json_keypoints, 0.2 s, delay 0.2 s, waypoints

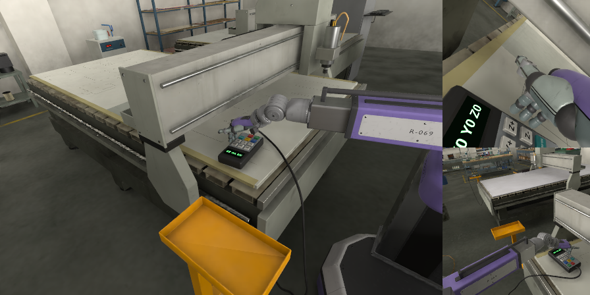R 203 -692 57, 0 -20 -98, -1 -98 20, 0, tips 56 104 75, 21 76 123, 4 76 123, -12 74 120, -40 120 81. Camera 810 -228 548, -62 -56 -56, -64 77 -6
{"arm": {"points": [203.0, -668.4, 174.6, 202.9, -682.0, 54.9, 202.7, -701.7, 58.8], "thumb": [55.5, 103.6, 74.5], "index": [21.0, 76.1, 123.1], "middle": [3.7, 76.4, 122.7], "ring": [-11.9, 74.1, 120.0], "little": [-39.7, 120.3, 81.2]}}

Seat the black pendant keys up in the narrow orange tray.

{"arm": {"points": [190.2, -659.3, 199.1, 190.4, -649.2, 79.1, 190.3, -669.2, 79.1], "index": [21.3, 76.3, 123.2], "ring": [-12.9, 75.1, 119.0], "little": [-39.3, 120.9, 80.7]}}
